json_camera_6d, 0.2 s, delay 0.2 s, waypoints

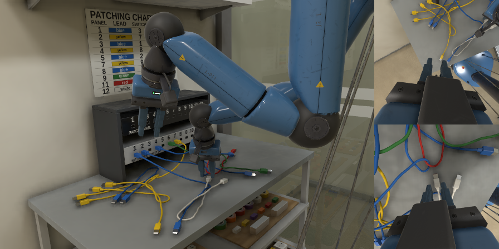R 69 160 1010, 11 83 55, 97 2 -22, 24. L -87 11 689, -20 82 54, 97 9 23, 24. Base. Camera 437, -4 -97 -24
{"right": {"position": [0.069, 0.160, 1.010], "rotation": [0.194, -0.562, 0.804, 0.974, 0.015, -0.224], "gripper": 0.024}, "left": {"position": [-0.087, 0.011, 0.689], "rotation": [-0.141, -0.565, 0.813, 0.970, 0.085, 0.227], "gripper": 0.024}, "base": [0.000, 0.000, 0.000]}

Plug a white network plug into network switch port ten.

{"right": {"position": [0.070, 0.172, 1.018], "rotation": [0.201, -0.568, 0.798, 0.973, 0.020, -0.230], "gripper": 0.024}, "left": {"position": [-0.087, 0.011, 0.689], "rotation": [-0.141, -0.565, 0.813, 0.970, 0.085, 0.227], "gripper": 0.024}, "base": [0.000, 0.000, 0.000]}
